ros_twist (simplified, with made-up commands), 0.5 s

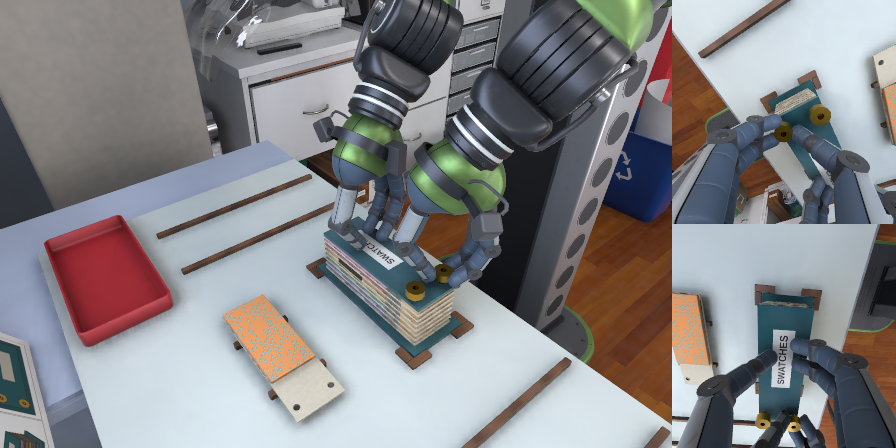R 461 116 93, 0 0 -100, -98 -18 0, 14, tips 0 -16 144, 12 15 145, -12 15 145. L 439 221 97, -1 -1 -100, 84 -54 0, 10, tips 0 16 145, 12 -11 146, -12 -11 146. Base. Camera 748 465 446, -46 -66 -60, -81 59 -3

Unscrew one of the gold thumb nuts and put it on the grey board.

right_twist: {linear: {x: 0.000, y: 0.000, z: 0.000}, angular: {x: 0.00, y: 0.00, z: 0.00}}
right_gripper: {position: 0.018}
right_thumb: {thumb_x: 0.000, thumb_y: 0.000, thumb_z: 0.000}
right_index: {index_x: 0.000, index_y: 0.000, index_z: 0.000}
right_middle: {middle_x: 0.000, middle_y: 0.000, middle_z: 0.000}
left_twist: {linear: {x: 0.000, y: -0.001, z: 0.001}, angular: {x: 0.01, y: 0.00, z: 0.09}}
left_gripper: {position: 0.000}
left_thumb: {thumb_x: 0.000, thumb_y: 0.005, thumb_z: 0.002}
left_index: {index_x: 0.000, index_y: -0.002, index_z: 0.000}
left_middle: {middle_x: 0.000, middle_y: -0.004, middle_z: 0.001}
cmd_vel: {linear: {x: 0.000, y: 0.000}, angular: {z: 0.000}}
